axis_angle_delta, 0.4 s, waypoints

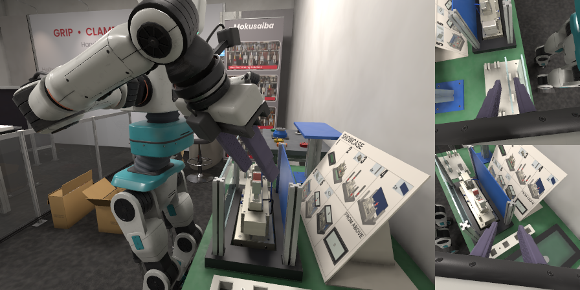R 508 -454 1083, 32 55 -77, 87 -50 0, 48. L 355 217 1022, 7 -47 -88, -99 -14 0, 30. Base. Camera 568 -836 1223, -32 91 -25, 94 33 0

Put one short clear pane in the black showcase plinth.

right position: 0.0 -0.1 0.0; rotation: -0.96 0.17 -0.24 0.1
left position: -0.1 1.5 -0.6; rotation: 0.95 0.30 -0.03 0.5
base: 0.1 0.0 0.0
